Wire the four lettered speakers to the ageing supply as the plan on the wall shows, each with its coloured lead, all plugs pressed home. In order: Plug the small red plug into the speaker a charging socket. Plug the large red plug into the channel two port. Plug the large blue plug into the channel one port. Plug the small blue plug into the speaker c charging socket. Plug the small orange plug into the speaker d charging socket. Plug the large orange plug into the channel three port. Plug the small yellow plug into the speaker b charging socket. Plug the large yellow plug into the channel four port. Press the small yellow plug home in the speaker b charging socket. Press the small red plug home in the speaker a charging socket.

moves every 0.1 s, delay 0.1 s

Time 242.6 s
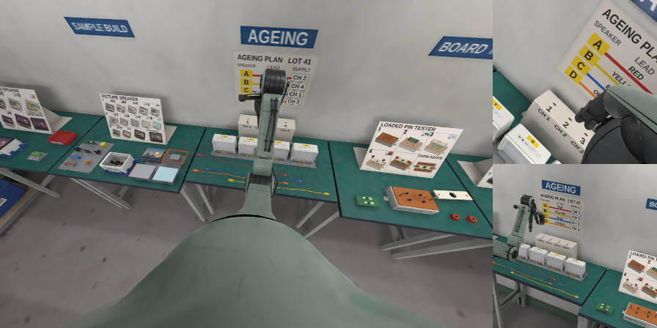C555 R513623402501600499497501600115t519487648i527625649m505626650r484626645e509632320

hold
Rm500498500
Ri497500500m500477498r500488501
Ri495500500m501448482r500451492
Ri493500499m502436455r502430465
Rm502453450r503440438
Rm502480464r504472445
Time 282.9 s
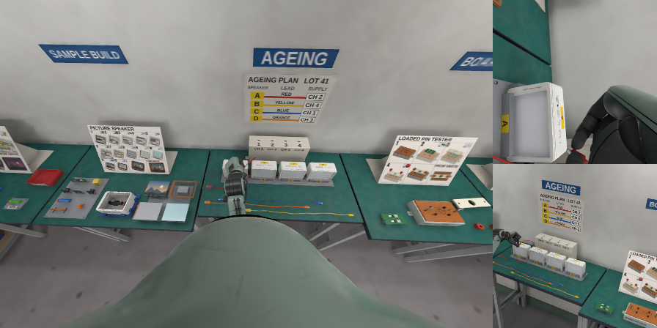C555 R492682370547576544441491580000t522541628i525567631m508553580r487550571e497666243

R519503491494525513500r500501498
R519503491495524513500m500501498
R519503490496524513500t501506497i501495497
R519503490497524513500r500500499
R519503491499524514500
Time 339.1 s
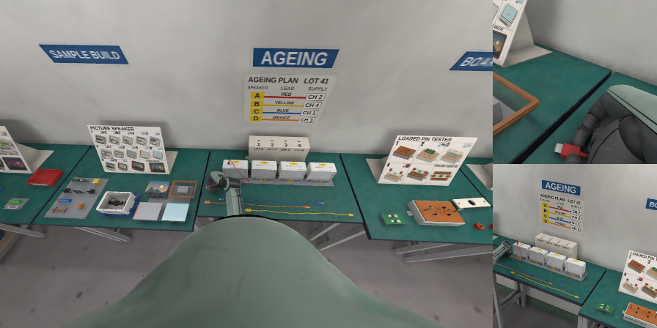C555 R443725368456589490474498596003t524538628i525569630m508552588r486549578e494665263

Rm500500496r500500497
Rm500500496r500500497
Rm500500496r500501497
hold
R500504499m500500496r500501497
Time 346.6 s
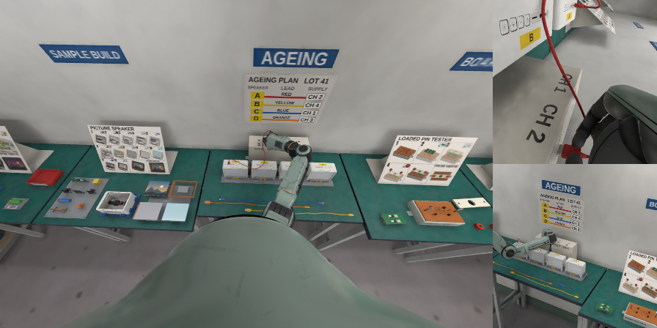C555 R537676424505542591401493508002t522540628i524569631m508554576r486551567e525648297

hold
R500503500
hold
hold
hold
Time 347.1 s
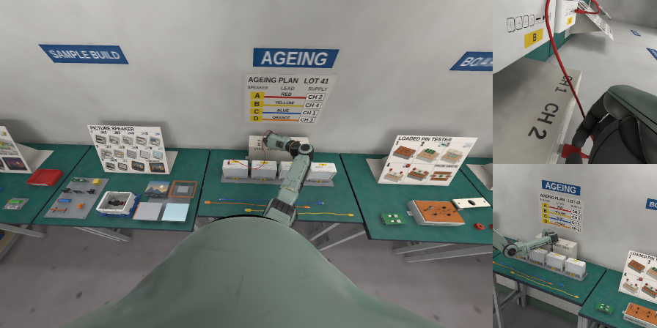C555 R537676424500542591400494503002t522540628i524569631m508554576r486551567e526646299

R500505501t504517492i504483490
R500507501t504519490i504481488
R500509501
R500510501i504480488
R500511501
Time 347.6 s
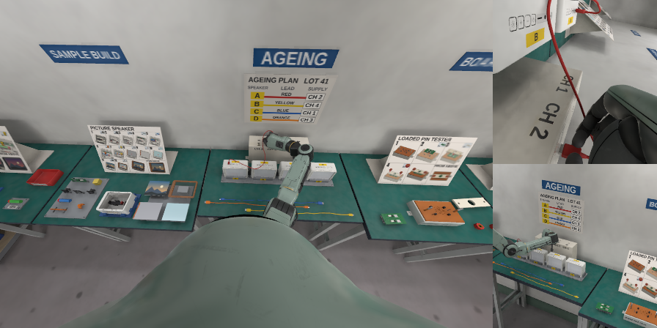C554 R537677425500541591400493503002t522540628i524569631m508554576r486551567e527646300

R500510502
hold
hold
hold
R500504501t502510496i501489495
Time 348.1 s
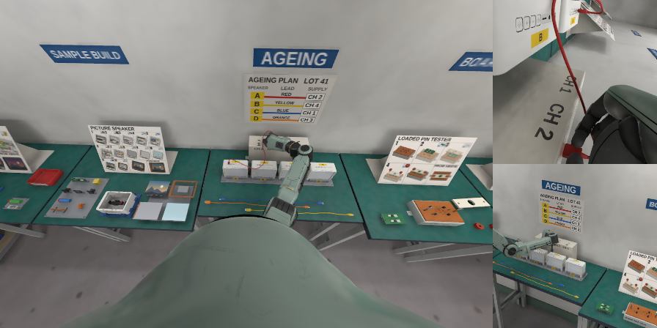C554 R537678425500541591400493503002t522540628i525569631m508554576r486551567e527645300

R500501501t500500501i500499500
R500500502t500499500i500501500
hold
R500500501t500499500i500501500
R500499501t500499500i500501500
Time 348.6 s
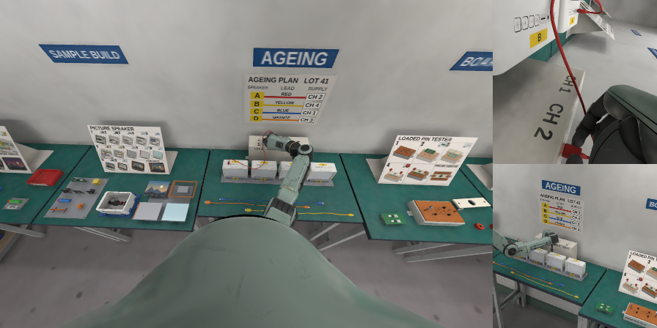C555 R537678425500542591400493503004t522539628i525571632m508554576r486551567e526646299

Rt500495500i500505499m500500501r500500501
R500499500t501491501i499511499m500499506r500498506
R500498496t501489501i498512499m500500507r500499506
R500497492t500494500i498507499m500500507r500499506
R500495487499501500500t500499500i499502500m500500507r500499506
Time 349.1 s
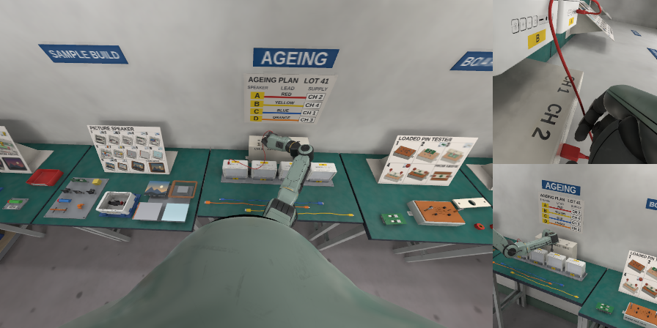C555 R537677423500542591400494503020t522529629i523582631m508553582r486550573e526646298

R501493483498503500500t500502500i500499500m500499506r500499505
R502489479497508501500r500499504
R504486475495512502500m500500502
R506484474493516502500t500501500
R507483475492519503500
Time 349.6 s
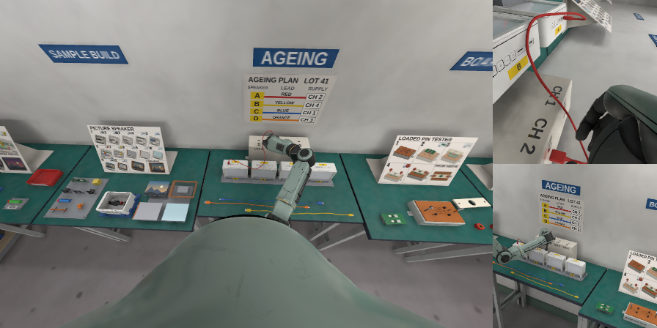C555 R539672412513548587402493518018t522530629i523582630m508552589r486549579e521654287

R507483476491521504500
R508483476491523505500
R509484476491524506500
R510487475490525507500
R511491475490526508500
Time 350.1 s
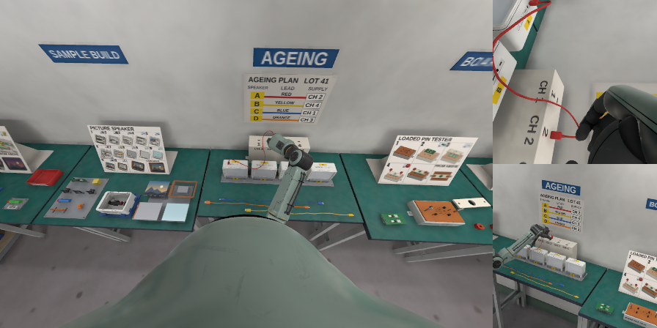C555 R545663397540565565420491559017t522531629i523582630m508553589r486548579e513660275

R512497476491528510500
R512503477491529511500
R512507477491529512500
R512510477493528513500
R513511477495528514500
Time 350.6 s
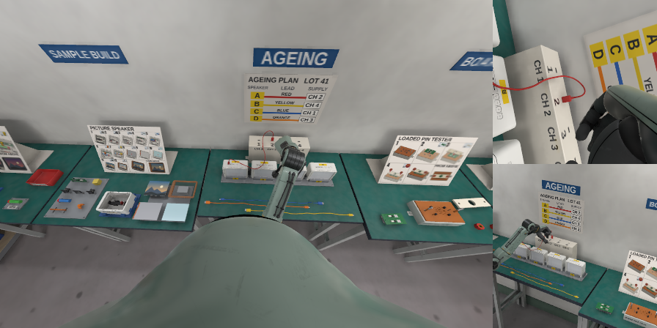C555 R552664381549583528463490593017t522531629i523582630m508553589r486548579e509662272

R513511476496529515500
R513511476497529515500
R513511476499528514500
R513510476501528514500
R513511476502528514500
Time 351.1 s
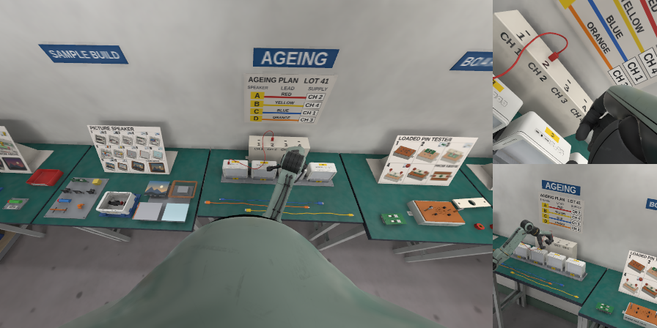C555 R557670368533594504514491599017t522531629i523582630m508553589r486548579e508663269

R513512477503529513500
R513513479504529512500
R513514482505529510500
R514515483506530509500
R513516484507530507500
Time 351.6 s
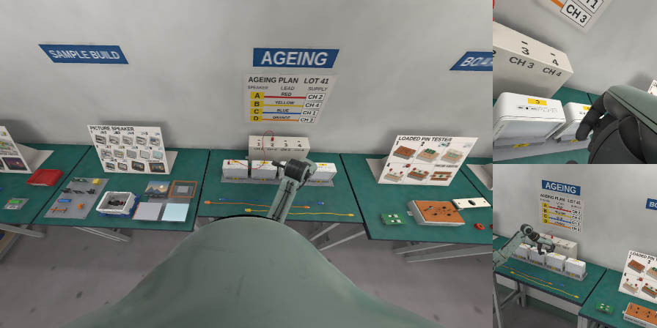C555 R564677355507600501570494571017t522531629i523582630m508553589r486548579e507664264

R512517486507530505500
R512518487507531504500
R512518487508531503500
R512517487508531502500
R512518487508531502500
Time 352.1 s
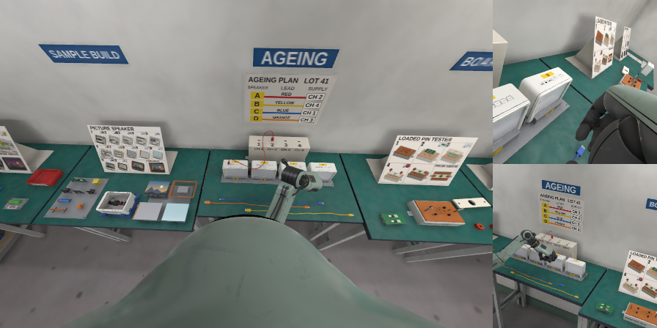C555 R570687348502599514598495518017t522531629i523582630m508553589r486548579e504665260

R512518487509530500500
R511517487509530499500
R510516488508531498500
R511516490508531497500
R512517492507531497500
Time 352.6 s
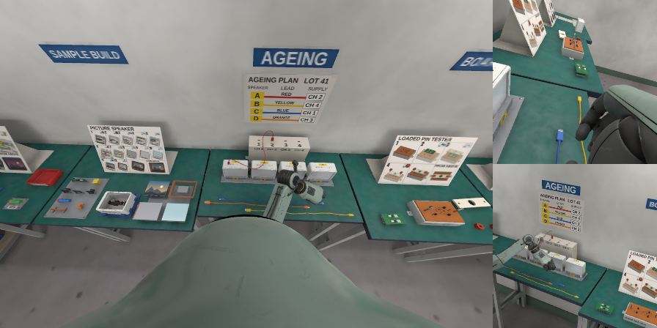C555 R578696342515595527591497459017t522531629i523582630m508553589r486548579e504665259

R512518494505531497500
R512518497504532497500
R512518500503532497500
R513517502502529498500
R512516503501527499500
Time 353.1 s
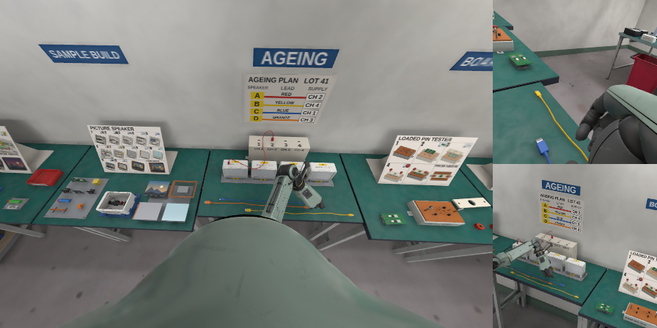C555 R586706339536591520551498414017t522531629i523582630m508553589r486548579e509662272

R511515503501526499500
R510513503501523499500
R509512503500521499500
R508511502500519499500
R507510502500517499500
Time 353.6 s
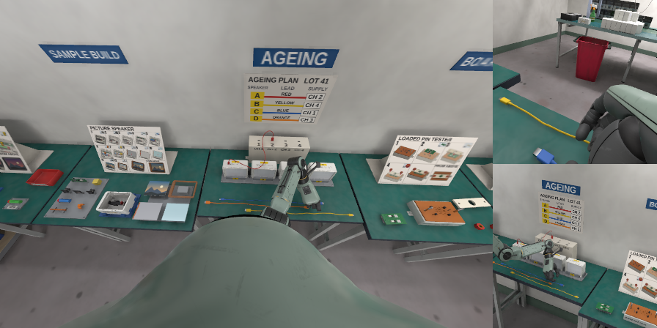C555 R592714340545590502508498400017t522531629i523582630m508553589r486548579e521651292

R505506501500510500500
R502501500
hold
hold
R507504500t500501500i500498500
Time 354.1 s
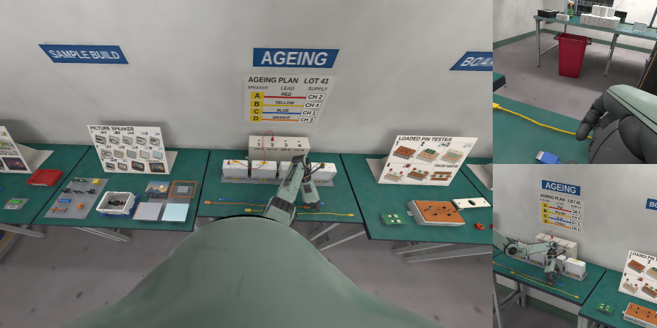C555 R594716340545589497496498400017t522531629i523582630m508553589r486548579e526645300

R514510500i500499500
R516513500t501505498i501495498m500500498r500500498
R513514500t500502500i500498500m500500501r500500501
R508513501t500502499i500497499m499500500r500500499
R503512501t500498501i500501501m500500501r500500501
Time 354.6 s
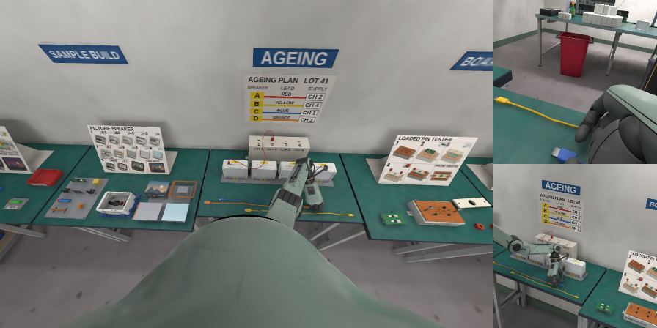C555 R600722340545589497496498400012t523534628i523578630m508552589r487548579e532639305

R501509501t500499501
R500507500r500500501
hold
Rt499498502
Ri499500501
